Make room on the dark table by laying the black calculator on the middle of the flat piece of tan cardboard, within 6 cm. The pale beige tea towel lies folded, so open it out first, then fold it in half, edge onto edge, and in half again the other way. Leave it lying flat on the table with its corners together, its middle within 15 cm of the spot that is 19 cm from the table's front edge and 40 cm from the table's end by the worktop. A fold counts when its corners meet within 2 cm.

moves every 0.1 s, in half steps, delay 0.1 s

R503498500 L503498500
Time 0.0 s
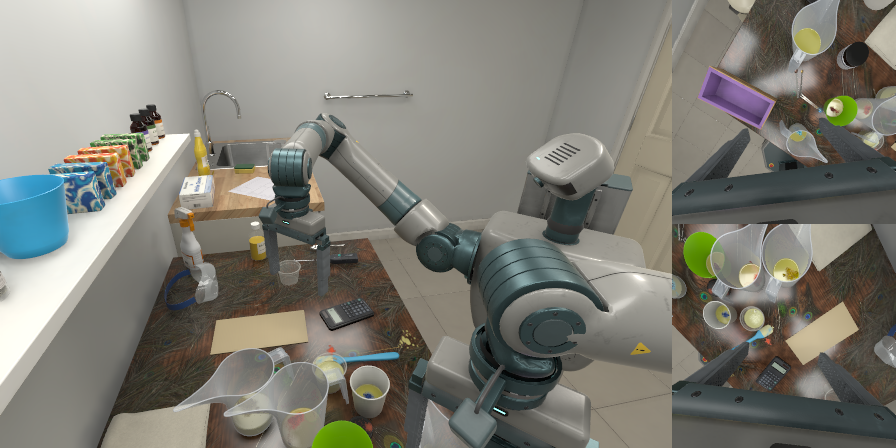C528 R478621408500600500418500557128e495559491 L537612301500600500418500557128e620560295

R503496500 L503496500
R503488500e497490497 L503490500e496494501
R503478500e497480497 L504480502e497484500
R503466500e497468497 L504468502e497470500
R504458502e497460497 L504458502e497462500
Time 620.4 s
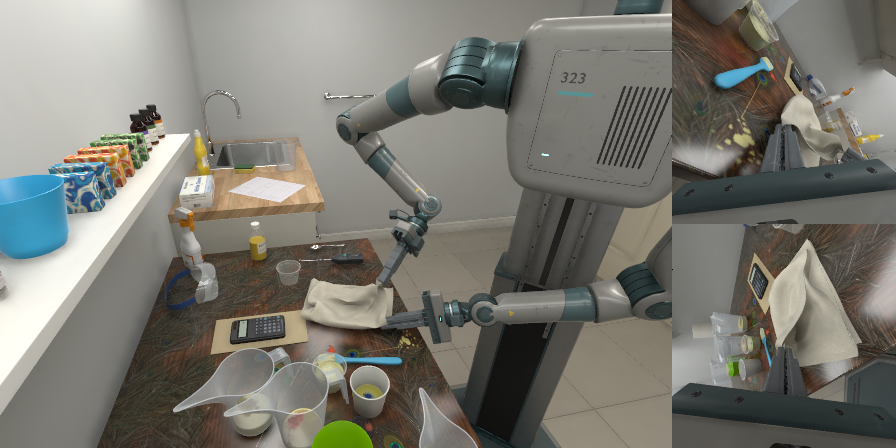C528 R533655451445562444546579541002e517558524 L531674430408534519476413542003e670621396

hold
hold
L502500499502500499500
hold
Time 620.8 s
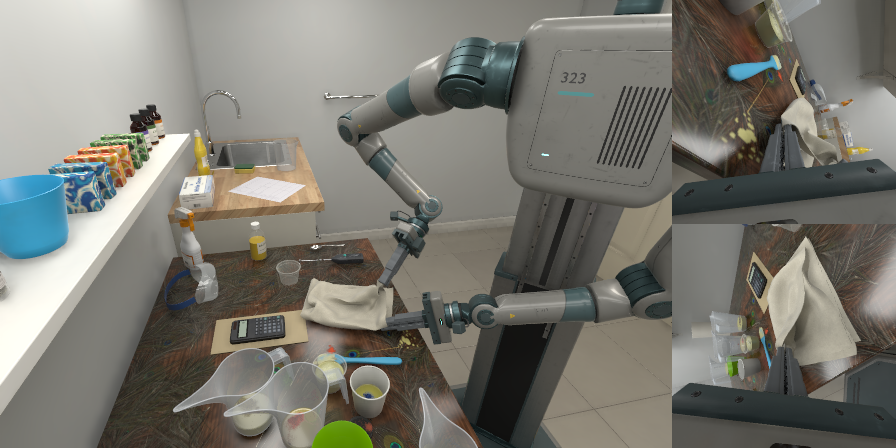C528 R533656451445562444546579541002e518559524 L530674429408534519472408527003e669621397

hold
L502494499500500500510
L502492499
L503500497
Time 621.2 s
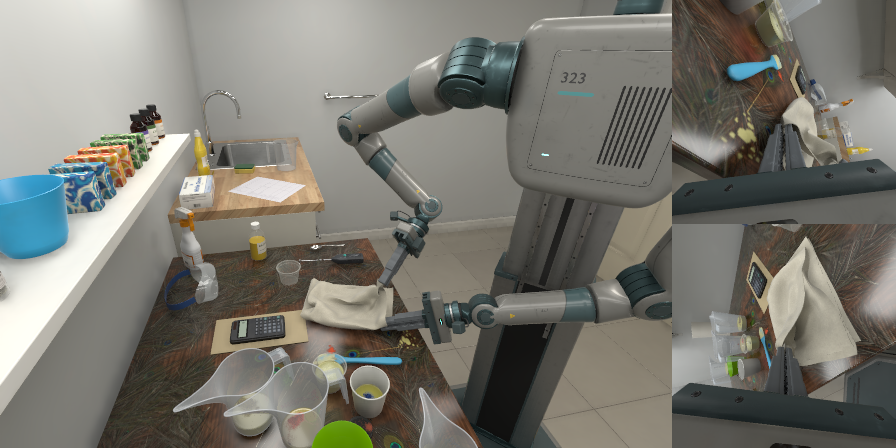C528 R533656451445562444546579541002e518559524 L530674429408534519471408527005e669621396

L503498497
L515494496
L528490492
L536486490
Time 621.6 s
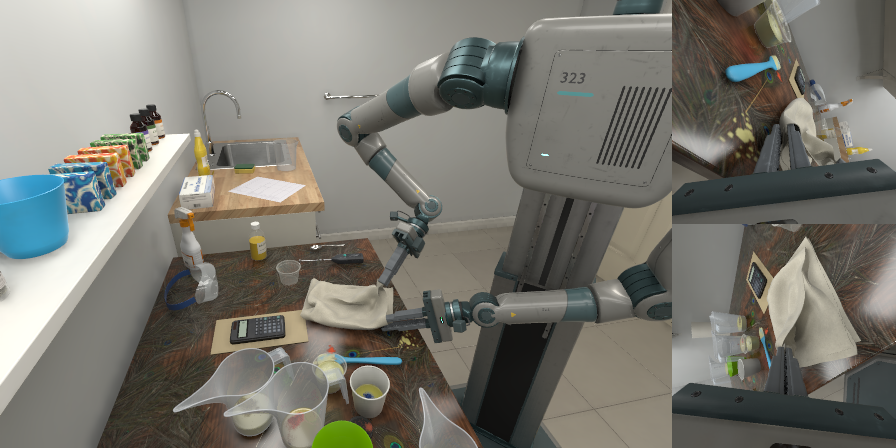C528 R533656451445562444546579541002e518559524 L531673429408534519471408527013e670621396

L539484491
L541482489e539500481
L541478489e541502471
L545474483502506496500e536508428
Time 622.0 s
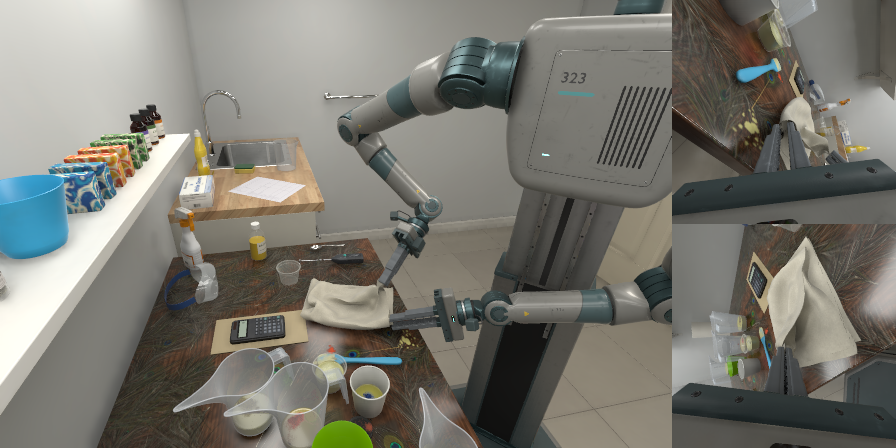C528 R533656451445562444546579541002e518559524 L538670427408535519471408527013e677621393

L551472480502514490504e526512379
L559466474504524483500e506508325
L569464473506530479505e488498296
L574460469506532476500e474482286
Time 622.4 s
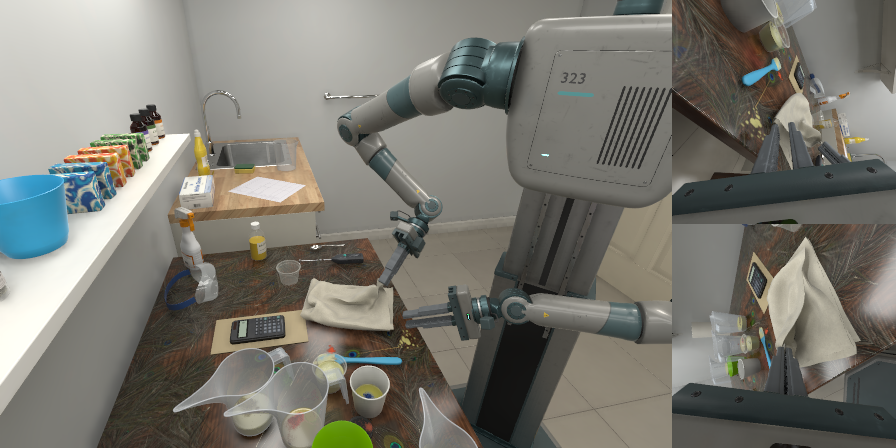C528 R533656451445562444546579541002e518559524 L547665424412540527467410528020e682622376

L575462471505532475500e464470303
L556472479503524482500e471472363
Le479482426
hold
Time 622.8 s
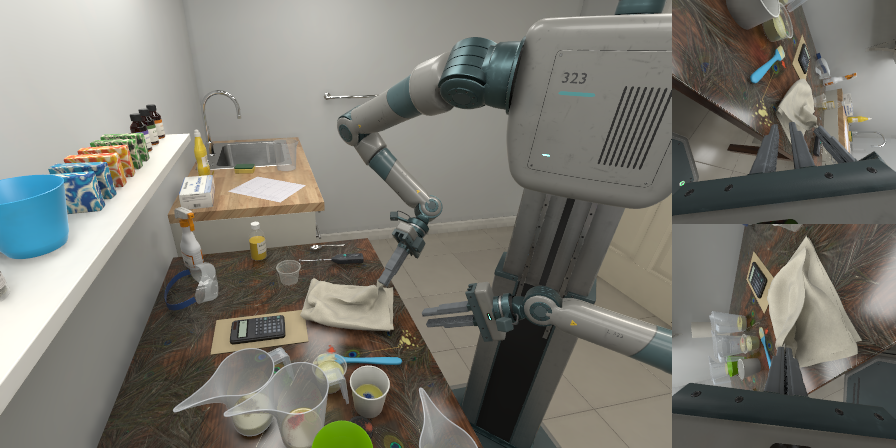C528 R533656450445562444546579541002e518559524 L558659419423549540461413532020e679619343

hold
hold
R503500500 L502498499
R506508508498512504500e525524502
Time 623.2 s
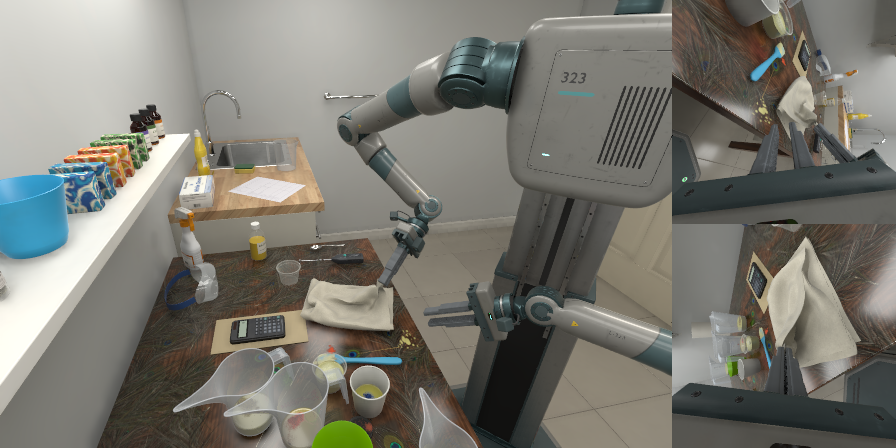C528 R533656451445562444546579541002e518559524 L559659420424550542461414532020e677618340

R510518515494526508500
R514526522492536512500
R515526524490540513500
R515528521492536512500
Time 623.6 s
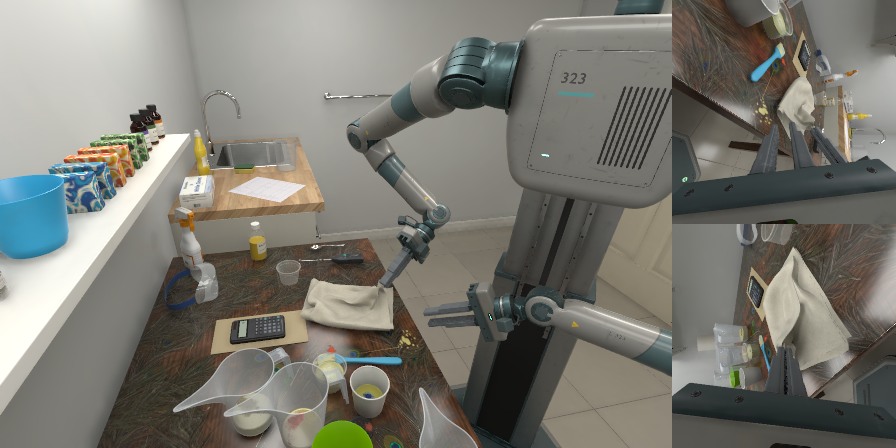C528 R534659453434557450547582532002e525565525 L559659419424550542461414532020e677618340

R514528517492532512500
R512528514495528512500
R509528514496526511500
R509528514496526511500
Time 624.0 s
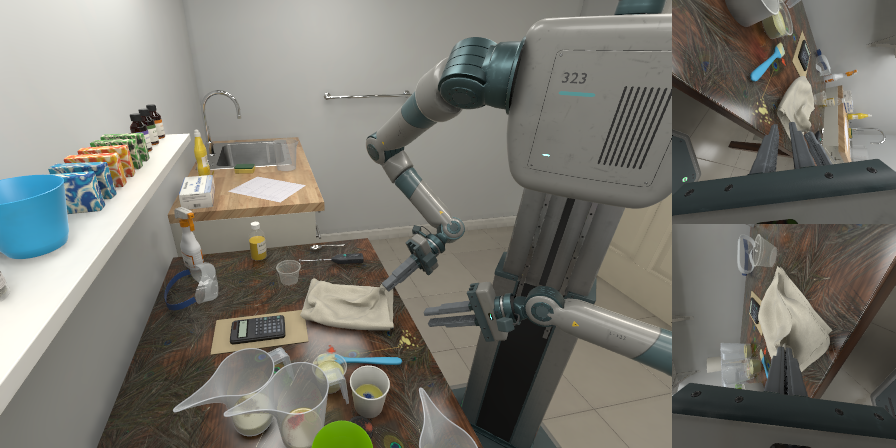C528 R537664457422549462546587519002e541575526 L559659419424550542461414532020e677618340

R509528511495524510500
R506518508
R504508505498508504500
hold
